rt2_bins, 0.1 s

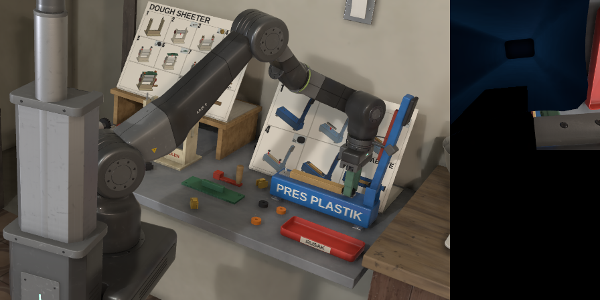R 526 -474 83, 0 0 -100, -97 24 0, 32. Base. Camera -1113 -568 866, 88 24 -40, 30 -95 10

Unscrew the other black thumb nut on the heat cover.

0 128 128 128 128 128 91 182 128 128 128
